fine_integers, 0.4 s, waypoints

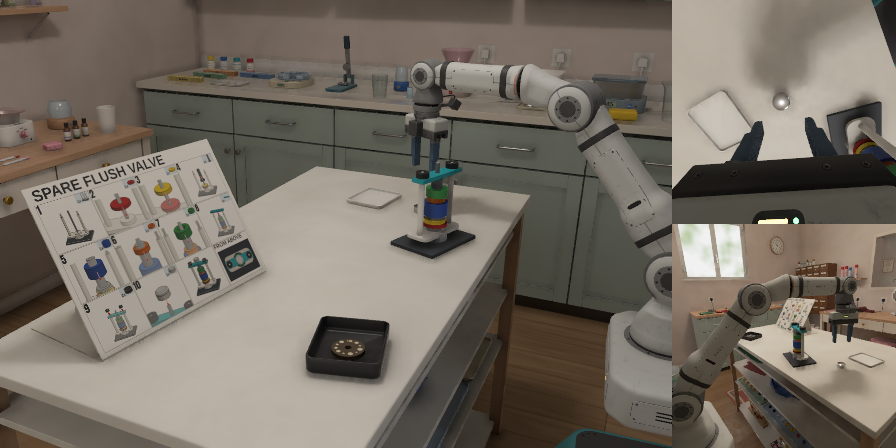R 652 -201 133, 0 0 -100, -82 57 0, 54. Base. Camera 261 1426 597, 34 -87 -35, -93 -36 0
65195,-20136,13294,14597,-27766,-29,5415,0,0,0

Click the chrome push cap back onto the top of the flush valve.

65418,-20664,3643,17359,-26158,26,5415,0,1,-2
